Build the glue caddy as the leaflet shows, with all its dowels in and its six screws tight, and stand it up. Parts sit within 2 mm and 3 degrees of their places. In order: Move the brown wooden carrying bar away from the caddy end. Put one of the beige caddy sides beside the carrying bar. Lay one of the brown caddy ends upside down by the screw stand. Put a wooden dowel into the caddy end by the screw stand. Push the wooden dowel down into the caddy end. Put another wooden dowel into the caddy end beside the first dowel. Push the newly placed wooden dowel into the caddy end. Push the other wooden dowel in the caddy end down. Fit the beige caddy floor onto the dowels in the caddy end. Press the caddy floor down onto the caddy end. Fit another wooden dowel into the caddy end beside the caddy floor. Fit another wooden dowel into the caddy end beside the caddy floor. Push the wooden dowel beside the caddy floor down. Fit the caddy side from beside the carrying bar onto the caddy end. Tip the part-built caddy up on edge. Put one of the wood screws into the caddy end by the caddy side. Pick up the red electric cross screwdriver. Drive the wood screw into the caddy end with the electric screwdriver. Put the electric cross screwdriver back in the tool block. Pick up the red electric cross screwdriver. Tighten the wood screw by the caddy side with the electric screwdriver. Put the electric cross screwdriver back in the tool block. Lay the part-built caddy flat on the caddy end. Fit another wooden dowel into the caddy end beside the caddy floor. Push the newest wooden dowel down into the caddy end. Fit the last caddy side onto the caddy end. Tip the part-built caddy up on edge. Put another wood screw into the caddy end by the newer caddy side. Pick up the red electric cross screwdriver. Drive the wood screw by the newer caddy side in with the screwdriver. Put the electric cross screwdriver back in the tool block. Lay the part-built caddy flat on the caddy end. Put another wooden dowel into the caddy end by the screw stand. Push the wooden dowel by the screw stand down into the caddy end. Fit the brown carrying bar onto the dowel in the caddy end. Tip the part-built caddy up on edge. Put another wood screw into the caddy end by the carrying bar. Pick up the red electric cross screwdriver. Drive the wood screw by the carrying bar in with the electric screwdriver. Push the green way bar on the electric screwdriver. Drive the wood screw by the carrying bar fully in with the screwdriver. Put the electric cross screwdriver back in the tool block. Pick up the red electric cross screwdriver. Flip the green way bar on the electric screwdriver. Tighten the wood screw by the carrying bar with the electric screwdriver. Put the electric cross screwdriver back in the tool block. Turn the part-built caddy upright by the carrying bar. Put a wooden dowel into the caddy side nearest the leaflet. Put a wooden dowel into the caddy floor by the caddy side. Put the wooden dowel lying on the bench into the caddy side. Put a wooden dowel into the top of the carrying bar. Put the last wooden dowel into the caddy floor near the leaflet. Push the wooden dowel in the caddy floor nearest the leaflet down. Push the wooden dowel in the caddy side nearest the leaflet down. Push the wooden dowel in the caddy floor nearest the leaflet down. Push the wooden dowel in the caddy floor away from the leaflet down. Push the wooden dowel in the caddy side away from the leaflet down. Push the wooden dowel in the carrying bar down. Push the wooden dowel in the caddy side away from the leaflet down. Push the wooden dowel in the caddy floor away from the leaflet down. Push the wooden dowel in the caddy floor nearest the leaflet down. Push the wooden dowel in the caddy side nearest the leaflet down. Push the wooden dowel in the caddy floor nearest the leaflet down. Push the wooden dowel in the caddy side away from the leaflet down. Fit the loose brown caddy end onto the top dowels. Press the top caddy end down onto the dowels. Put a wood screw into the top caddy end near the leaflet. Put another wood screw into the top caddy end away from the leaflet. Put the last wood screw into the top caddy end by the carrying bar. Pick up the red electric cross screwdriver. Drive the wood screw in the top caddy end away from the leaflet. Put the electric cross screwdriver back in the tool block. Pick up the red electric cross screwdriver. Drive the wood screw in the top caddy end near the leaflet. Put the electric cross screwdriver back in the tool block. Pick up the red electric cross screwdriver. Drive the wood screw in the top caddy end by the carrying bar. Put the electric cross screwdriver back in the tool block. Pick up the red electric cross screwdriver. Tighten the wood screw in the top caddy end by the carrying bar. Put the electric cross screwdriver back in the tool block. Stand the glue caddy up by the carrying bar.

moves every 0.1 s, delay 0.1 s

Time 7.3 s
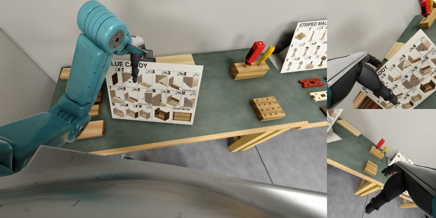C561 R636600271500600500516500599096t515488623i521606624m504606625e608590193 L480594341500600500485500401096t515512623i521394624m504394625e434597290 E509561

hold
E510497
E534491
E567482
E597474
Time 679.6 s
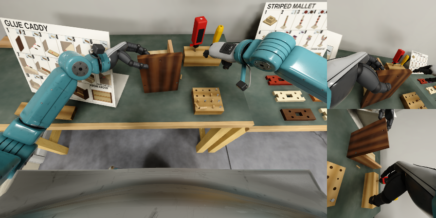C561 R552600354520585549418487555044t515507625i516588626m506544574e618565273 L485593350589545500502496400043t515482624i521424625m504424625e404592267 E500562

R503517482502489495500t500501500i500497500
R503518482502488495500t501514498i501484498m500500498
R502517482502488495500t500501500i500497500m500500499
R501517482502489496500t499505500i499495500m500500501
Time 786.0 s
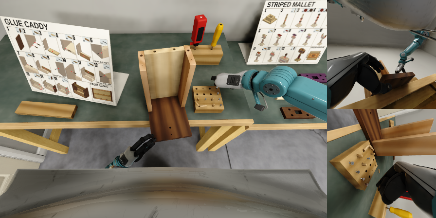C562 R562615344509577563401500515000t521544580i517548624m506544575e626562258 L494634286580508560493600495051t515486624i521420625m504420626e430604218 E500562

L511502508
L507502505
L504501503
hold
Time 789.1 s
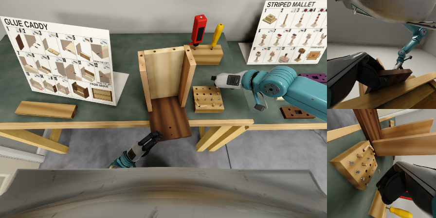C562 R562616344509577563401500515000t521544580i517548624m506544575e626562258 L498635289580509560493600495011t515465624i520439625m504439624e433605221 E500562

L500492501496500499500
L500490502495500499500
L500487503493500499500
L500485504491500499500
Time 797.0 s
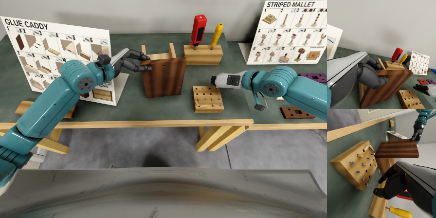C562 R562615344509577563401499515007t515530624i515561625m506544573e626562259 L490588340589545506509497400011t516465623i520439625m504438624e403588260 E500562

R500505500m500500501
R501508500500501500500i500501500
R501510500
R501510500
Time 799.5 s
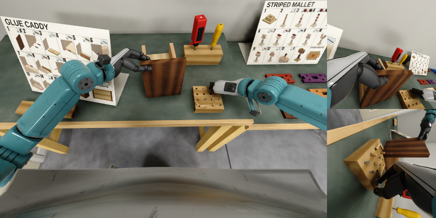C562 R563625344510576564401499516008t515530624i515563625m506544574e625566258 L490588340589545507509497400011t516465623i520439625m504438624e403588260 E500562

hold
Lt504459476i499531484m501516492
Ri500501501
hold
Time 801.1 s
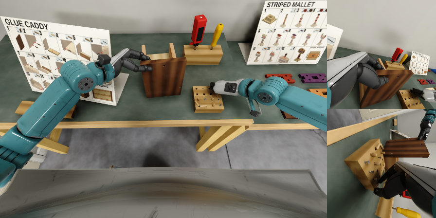C562 R563625344509576564401499516009t515530624i515564625m506544574e625566258 L490589340589545506509496400011t516465623i521439625m505439624e403588260 E500562

hold
R500504499i501499500
hold
Ri501498500
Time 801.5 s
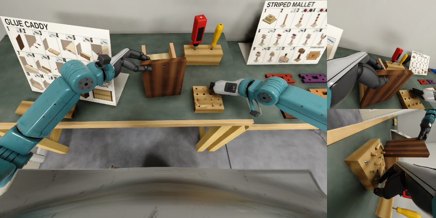C562 R563625344510576564401499516009t515530624i515565625m506544574e625566258 L490589340589545506509496400011t516465623i521439625m505439624e403588260 E500562

hold
hold
Rt500505500i501496500
hold
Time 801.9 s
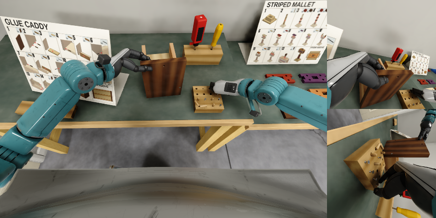C562 R563625344510576564401499516009t515530624i515564625m506544574e625566258 L490589340589545506509496400011t516465623i521439625m505439624e403588260 E500562

R501504499i501495500
Rt500504500i501494500 Lt505459476
Rt500504500i501494500
Rt500504500i501492499
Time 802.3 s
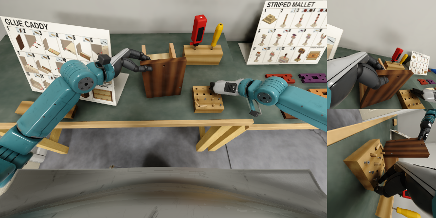C562 R563625343509576564401499516003t515535624i515563626m506544574e625566258 L490589340589545506509496400011t516465623i521439625m505439624e403588260 E500562

Rt499499500i501491499
Rt500499500i502490499
Ri502490499
Rt500506498i501492497m500500499
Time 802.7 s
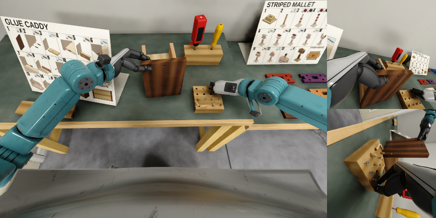C562 R563625343509576564401499516001t515535625i515559627m506544574e625566258 L490589340589545506509496400011t516465623i521439625m505439624e403588260 E500562

Rt501510497i502489496m500500497
Rt501510498
Rm500500497
Rm500500497
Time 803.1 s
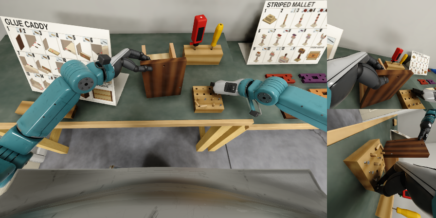C562 R563625343510576564401499516000t515536625i516554626m506544572e625566258 L490589340589545506509496400011t516465623i521439625m505439624e403588260 E500562

Rm500500497
hold
Rt501510497m500500497
R502503499
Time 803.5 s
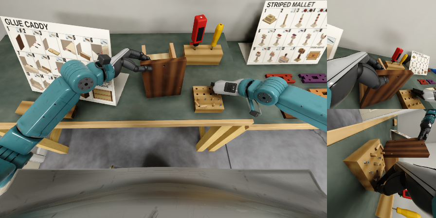C562 R563625343510576564401499516000t515536625i516554626m506544568e625566258 L490589340589545506509496400011t516465623i521439625m505439624e403588260 E500562

R502501499
R502498499m500501498
R501496500
R500492501t501509497i501496498
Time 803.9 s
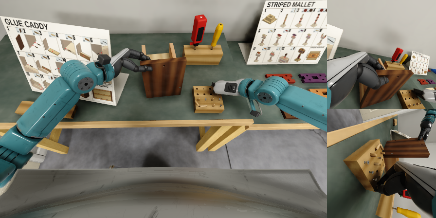C562 R564625343510576564401500516000t515536625i516553626m506544566e625565257 L490589340589545506509496400011t516465623i521440625m505439624e403588260 E500562

R500490501t500509497
R500491500t500507499i500498500m500499501
R499491501t500507499i500497499m500499503
R499490501t500509498i500496498m500499503
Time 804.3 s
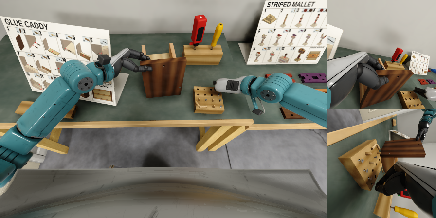C562 R564620343510576564401500516000t515540625i517551625m506544566e626563257 L490589340589545506509496400011t516465623i521440625m505439624e403588260 E500562

R500489501t500509498i501493498m500500501
R501489501m500500499
R500488501m500501498
R500491501t501506498i501493498
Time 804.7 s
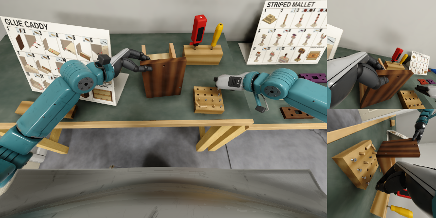C562 R564615343510576564401500516000t515542625i516552626m506544567e627561257 L490589340589545506509496400011t516465623i521440625m505439624e403588260 E500562

R500496501
R500499501t501505498i501494498m500499501
Rt501506498i501494498m500499502
Rt501506498i501495498
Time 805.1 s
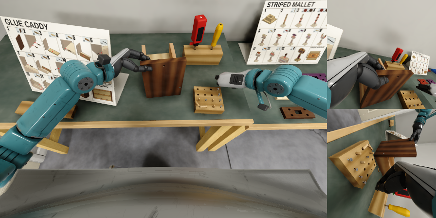C562 R564613343510576564401500516000t515540625i517550625m506544567e628561258 L490589340589545506509496400011t516465623i521440625m505439624e403588260 E500562

Rt500504499i500499500m500500503
Rt501503499i500501500m500500504
R500501501m500500505
Rt501507498i501496499m500500503
R499501501t500504499i500499500 Lt506459476m499516492
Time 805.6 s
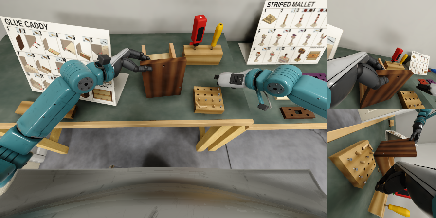C562 R564614343510576564401500516000t515540625i517550625m506543572e628561258 L490589340589545506509496400011t516465623i521440625m505439624e403588260 E500562

Rt500505499i500499500m500500501
Rt501509498i501494498m500500499
Rm500500497
Lm502515493
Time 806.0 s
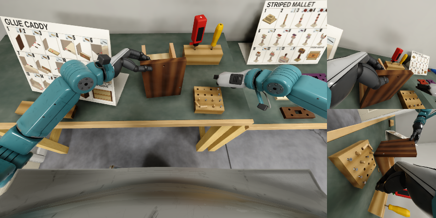C562 R563614344510576564401500516000t515542625i517552626m506544572e627561258 L490588340589545506509497400011t516466623i521440625m503439624e403588260 E500562

Rt501506498i501494498m500500497
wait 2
Rt501507498i501493498
Rm500500499
hold
Rt501506498i500494498
Rm500500501
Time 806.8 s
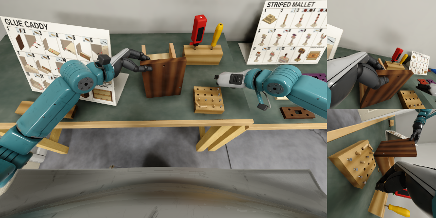C562 R563614344510576564401500516000t515541625i517551626m506544568e627561258 L490589340589545506509496400011t516466623i521440625m505439624e403588260 E500562

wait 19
R500502501
R500504501t501504498i501497499m500500501
R500505500t501498499i500504500m500500503
R500505500t501492499i499510500m500500505
R500507499t500491499i498512500
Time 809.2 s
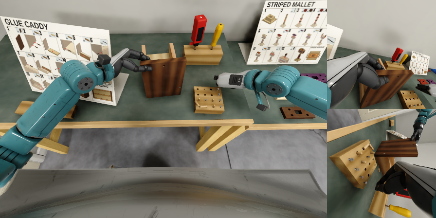C562 R563615344510576564401500516000t515540625i517551625m506544570e627561258 L490589340589545506509496400011t516466623i521440625m505439624e403588260 E500562

R499508499t500493500
R499509498
R500509497
R500509497
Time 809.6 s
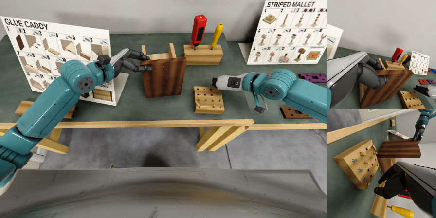C562 R563618343510576564401500516006t515532624i515562625m506544574e627563257 L490589340589545506509496400011t516466623i521440625m505439624e403588260 E500562

R499508499
R499507500
R500506500
R500505500
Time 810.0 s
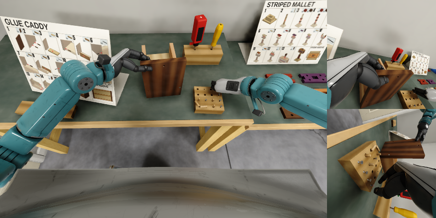C562 R563622342510576564401500516007t515531624i515562625m506544574e626564257 L490589340589545506509496400011t516466623i521440625m505439624e403588260 E500562

R500504500
R500502501
hold
Li498530485m500516492
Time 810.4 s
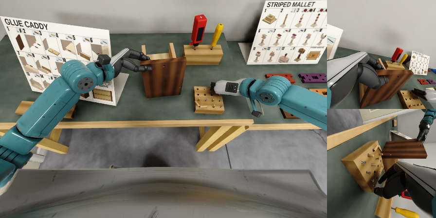C562 R563623342510576564401500516007t515531624i515562625m506544574e626565257 L490589340589545506509496400011t516466623i521440625m505439624e403588260 E500562

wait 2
R501501500
hold
R501503500
R500503501
R500504501
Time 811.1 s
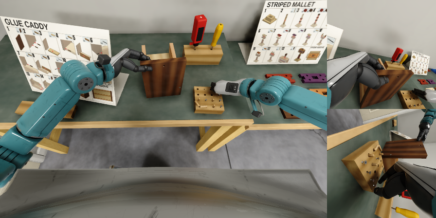C562 R564624342510576564401500516007t515531624i515562625m506544574e626565257 L490589340589545506509496400011t516466624i522440625m505439624e403588260 E500562

R501504501
hold
R501502501
hold
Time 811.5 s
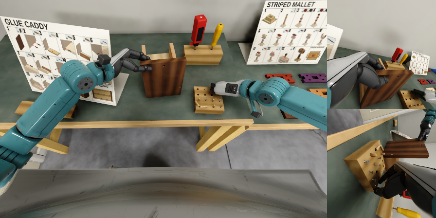C562 R564625342510576564401500516007t515531624i515562625m506544574e626565257 L490589340589545506509496400011t516466624i522440625m505439624e403588260 E500562

R500502500
hold
hold
hold
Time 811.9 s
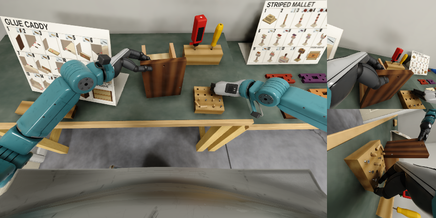C562 R564625342510576564401500516007t515531624i515562625m506544574e626565257 L490589340589545507509496400011t517466624i522440625m505439624e403588260 E500562

hold
hold
hold
hold
